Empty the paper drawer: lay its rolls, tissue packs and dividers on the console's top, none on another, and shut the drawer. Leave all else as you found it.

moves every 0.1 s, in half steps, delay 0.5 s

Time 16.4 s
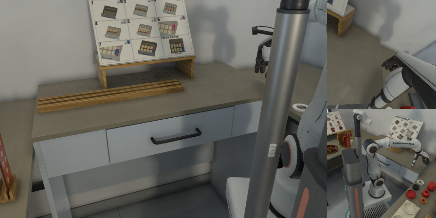C526 R605595523501600500505500600136t521485675i530648677m506649678r482650673l460647646e597522387

hold
B497502503
B490507510
R499498498 B480515520
B470522530
B461527538
B455531545
B451534550
B448536552
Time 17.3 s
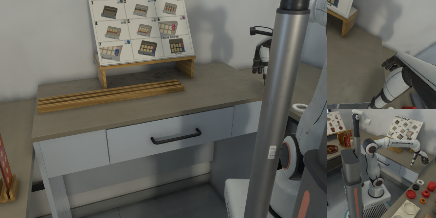C526 R600595521500600500503500600136t521485675i530648677m506649678r482650673l460647646e596522385

B448536551
B449535551
B453532547
B460528541
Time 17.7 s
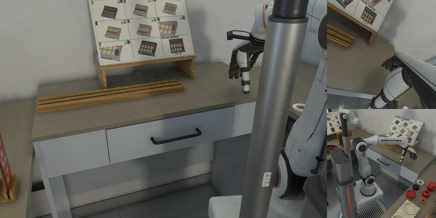C526 R571595503500600500491500600136t521485675i530648677m506649678r482650673l460647646e585522370

B468522533
B477516524
B486510514
hold
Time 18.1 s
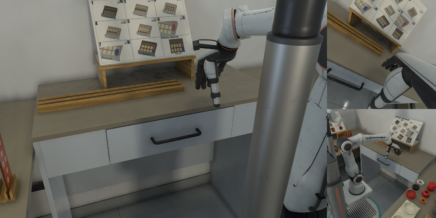C526 R537595474501600500475500597136t521485675i530648677m506649678r482650673l460647646e572522345

hold
hold
hold
hold
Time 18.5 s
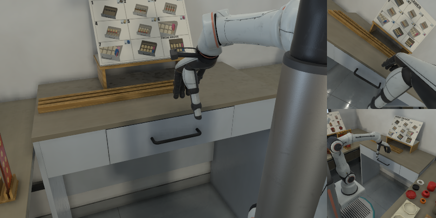C526 R520595456501600501467500594136t521485675i530648677m506649678r482650673l460647646e566522328

R502500499501516504500t500504501i500496501m500496500r500496500l500497502
R504500499502532506500t500509501i500490501m500490500r500490500l500493504
R503498497505536507500t500511501i500488501m500488500r500488500l500492504
R500498496505536507500t500512500i500489500m500488500r500488500l501492504
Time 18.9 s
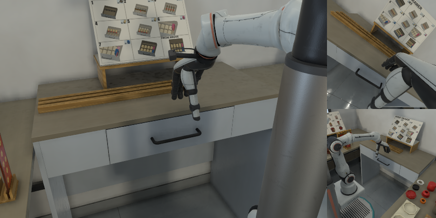C526 R520595456501600500466500594136t521485675i530648677m506649678r482650673l460647646e565522327

R500498496503536507500t500512500i500489500m500488500r500488500l501492503
R501498497502536506500t500512500i500490500m500488500r500488500l500493503
R501498497504536505500t500513500i500489500m500488500r500488500l500493503
R501500497504536505500t500512500i500489500m500488500r500488500l500491502
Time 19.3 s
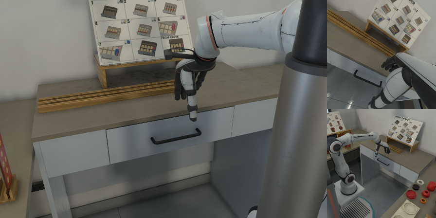C526 R520595456498600501481498598128t522492677i530640678m506642678r482642673l460642649e566522326

R501500497502536506500t500510500i500490500m500488500r500488500l500487502
R502500499502534506500t500510500i500489500m500488500r500488500l500487500
R502500499502536506500t500509500i500488500m500488500r500488500l500489500
R501502497502536506500t500509500i500488500m500488500r500488500l500489500
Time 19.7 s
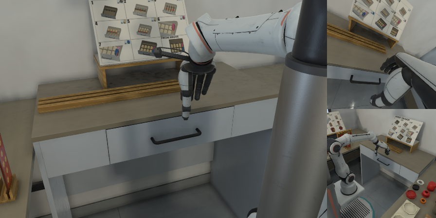C526 R520595455493600506510495599097t522507677i530626678m506626678r482626673l461632653e568523324

R501502497502536506500t500509500i500487500m500488500r500488500l500488500
R501500497503536507500t500509500i500487500m500488500r500488500l500489500
R501498497502534506500t500510500i500488500m500489500r500494500l500489500
R501500497502536506500t500510500m500495500r500495500l500495500
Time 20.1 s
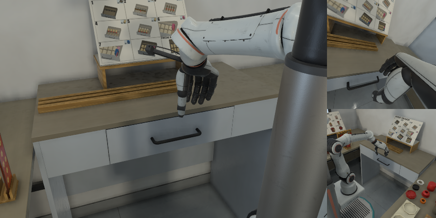C526 R520595455490599511537494593068t522521677i530611678m506610678r482610673l461615655e570523325

R501500497502536506500t500502500i500498500m500499500r500496500l500494500
R499500496500536506500t500508498i500495498m500496499
R499500498501536508500t500502500i500500499m500498500l500498500
R499502498503536507500t500504500i500501500m500499500l500499500
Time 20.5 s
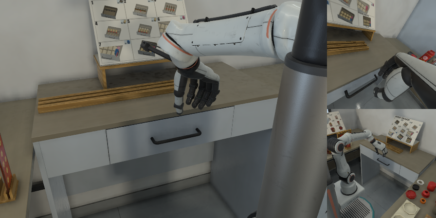C526 R521595455488598517562494578040t522532677i530594679m506594678r482594673l461601655e569522329

R501502497502536506500t500501500i500501500
R501502497500534506500t501512497i500493499m500497499
R501504497498534512500t500501500i500500501m500501500
R502506499500534515500t500504500i500499500m500499500
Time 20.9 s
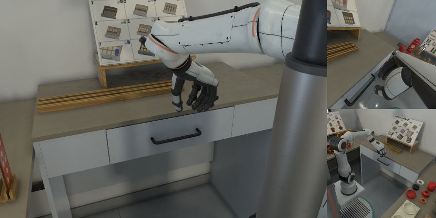C526 R521595454488597522581496558025t522541676i530587677m506589678r482590673l461594655e567521334

R502506499498534518500t499495502i500504501m500502501
R502506499498532518500m500501500
R502506499498532518500
R502506499498532516500i500501500
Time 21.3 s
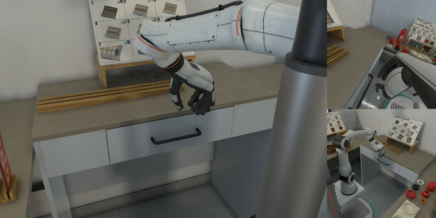C526 R521595454489596527594501534016t522548675i530585677m506587677r482590673l460593655e562520340

R502504499500532515500
R502506499500532517500
R501506497498532518500
R504508499498534518500
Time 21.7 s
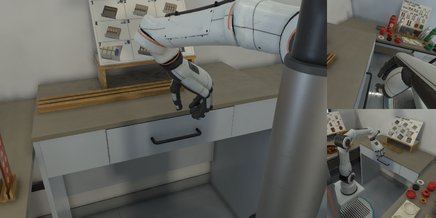C526 R521596454484594531599514508023t521545677i530588678m506589678r482590673l460593655e559520344

R504506499500534517500
R503504497500532517500
R501504497498532518500
R502506499498532518500
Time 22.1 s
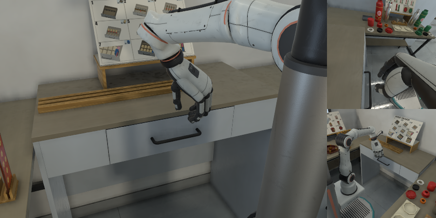C526 R521598454481592535595526483024t521544677i530589678m506589678r482590673l460593655e557521347

R502506499500532517500
R501506497500532517500
R501506497498532518500
R502506499498532518500
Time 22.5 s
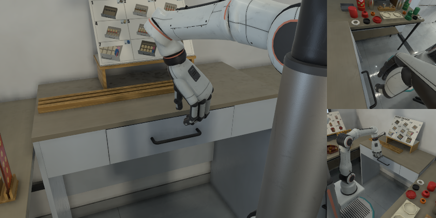C526 R521599454478589540583538460024t521544677i530589678m506589678r482590673l460593655e557521349

R502506499500532517500
R501506497501532519500
R501504497501532519500
R501504497500530517500
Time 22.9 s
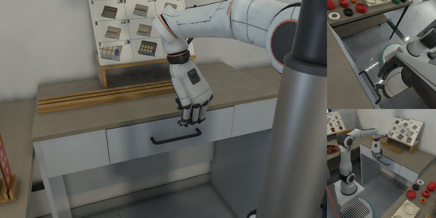C526 R521601454478586546565548441024t521544677i530589678m506589678r482590673l460593655e557521350

R501502497500518511500
hold
hold
hold
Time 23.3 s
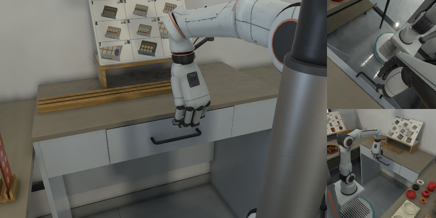C526 R520602454479583552540555427024t521544677i530589678m506589678r482590673l460593655e557521350

R500500500
R500508500e499510503
R502524499e499526503
R502540499e499538503
R502548499e499542503
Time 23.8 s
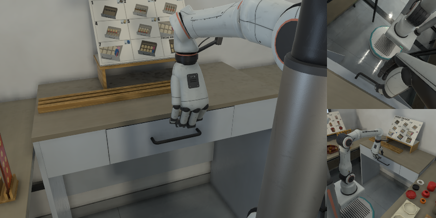C526 R520603454480582554528558423024t521544677i530589678m506589678r482590673l460593655e558521348

R500548500500500500500e499542503
R500542500e500540500
R501538497e500540500
R501530497e500540500
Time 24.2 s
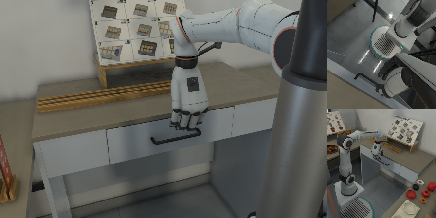C526 R520607454480582554529557423024t521544677i530589678m506589678r482590673l460593655e558523349

R502516499e500530500
hold
hold
hold
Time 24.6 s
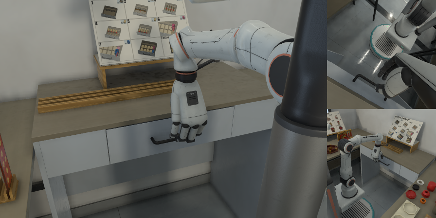C526 R520617454480582554529557423024t521544677i530589678m506589678r482590673l460593655e558532349

hold
R496518512
R491536525
R488546530500502500500
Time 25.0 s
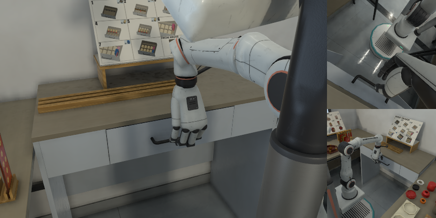C526 R520620454480582554529558423024t521544677i530589678m506589678r482590673l460593655e558538349

R489544528
R493532520500500500500
R496518512
R499510509
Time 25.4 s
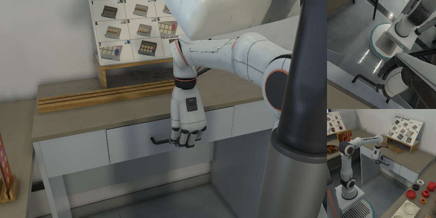C526 R520623456480582554529557423024t521544677i530589678m506589678r482590673l460593655e557538350

R500510506
R500506504
hold
hold
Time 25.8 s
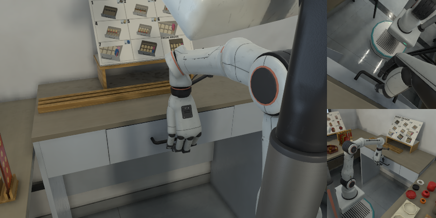C526 R518631461481582553528557423024t521544677i530589678m506589678r482590673l460593655e554539358

Rt500504500i500497500m500498500r500497500l501496500
Rt500506500i500494500m500495500r500495500l501494500
Rr500495500l500494500
Rt500505500i500494500m500495500r500495500l500495500
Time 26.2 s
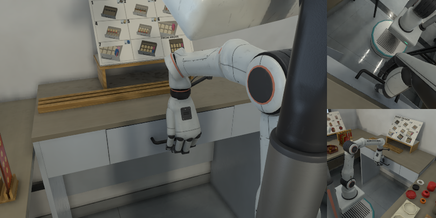C526 R517633463481582553528557423024t521544677i530589678m506589678r482590673l460593655e553540359

Rt500505500i500494500m500495500r500495500l500494500
Rt500505500i500494500m500495500r500495500l500494500
Rt500500499i500494499m500495500r500495500l500494500
Rt500499499i500498499m500495500r500499500l500495500
Rm500495500r500500499
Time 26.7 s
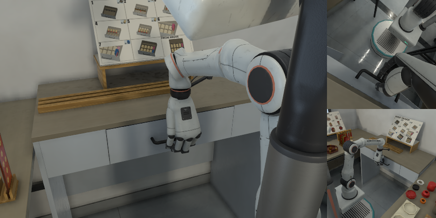C526 R517633463480582554528557423014t521549677i530584678m506585678r482585673l461587655e553540359

Rt501516496i499493498m500498499r500497499l500497500
Rt503529490i499486495m500496496r500496499
Rt504537485i499481492m501492495r501495498
Ri499481492m501491495r501493497
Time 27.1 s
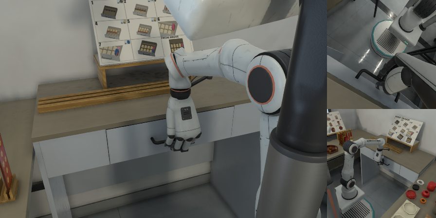C526 R517633463480582554528557423006t521551677i530578679m506579678r482580673l461580655e553540359

R502496495r501494498
R504496490m500492496r501495498
R507496486
R509496484
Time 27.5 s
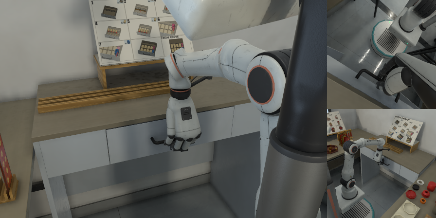C526 R517633463480582554528557423003t521553676i530577678m506578678r482580673l461576655e553540359

R508496482
R509496475
R512496470
R513496469
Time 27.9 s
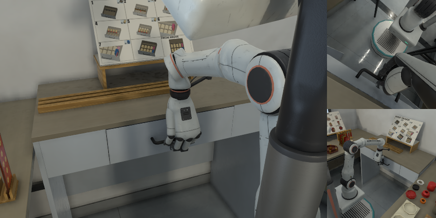C526 R517634463480582554529557423001t522554676i531576678m506577677r482579673l461575655e553540359

R513496469
R515496462
R517494455
R519494451
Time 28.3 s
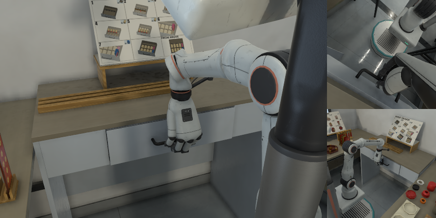C526 R518634461480582554529557423001t522554676i531576678m506577677r483579673l461575655e554539357

R519496451
R518496452
R518496452
R519494450
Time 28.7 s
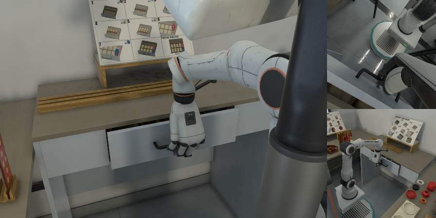C526 R520634455480582554529557423000t522554676i531576678m506577677r483579673l461575655e557538351

R519494450
R518496452
R518496452
R518494452
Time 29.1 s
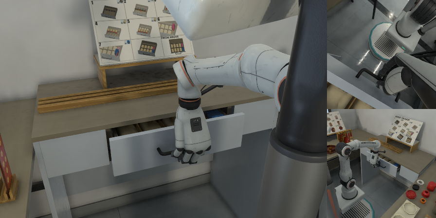C526 R524634446480582554529558424000t522555676i531576678m506577677r483579673l461575655e561538342

R519494450
R518496452
R518494452
R518494452
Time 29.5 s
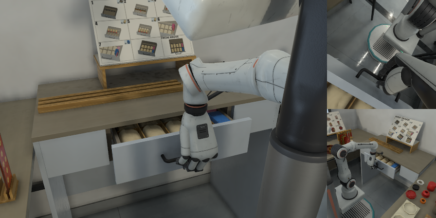C526 R527634436480582554529558423000t522555676i531576678m506577677r483579673l461575655e565538333

R517496455
R512496470
hold
hold
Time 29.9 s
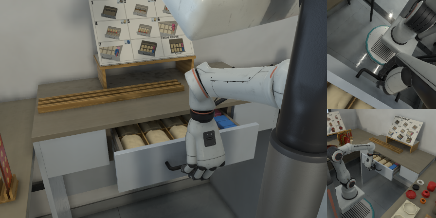C526 R531634426480582554529558424000t522555676i531576678m506577677r483579673l461575655e569540323

hold
hold
hold
hold
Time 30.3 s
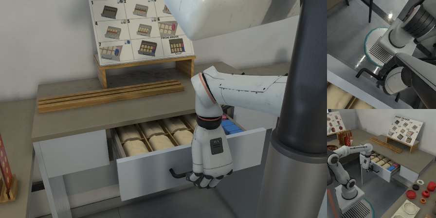C526 R533634418480582554529558423000t522556676i531576678m506577677r483580673l461575655e573543315

B499500500
B498500500
B496500500
B495500500
B493500500
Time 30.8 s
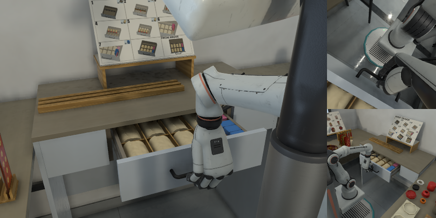C526 R534634418480582554529557423000t522556676i531576678m506577677r483580673l461576655e572543315

B492500500
B491500500
B491500500
B490500500
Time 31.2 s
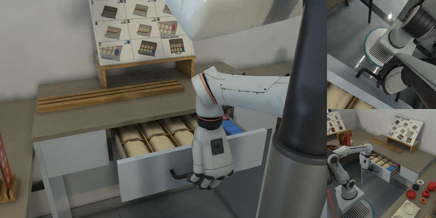C526 R534634418480582554529557423000t522556676i531576678m506577677r483580673l461576655e573543315

B490499501
B490499501
B490500500
B491500500
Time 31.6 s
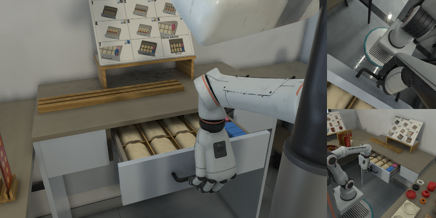C526 R535634414480582554529557423000t522556676i531576678m506577677r483580673l461576655e574543312

B492500500
B492500500
B493500500
B495500500
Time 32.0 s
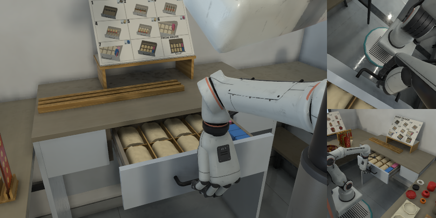C526 R537634410480582554529557423000t522556676i531576678m506577677r483580673l461576655e575543308

B497500500
hold
hold
B499500500
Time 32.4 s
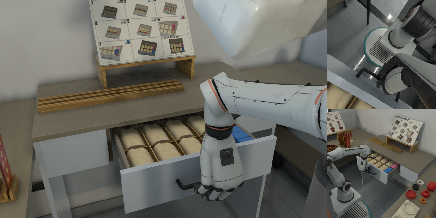C526 R538634407480582554529557423000t522556676i531576678m506577677r483580673l461576655e577543304

B497500500
B495500500
B493500500
B492500500
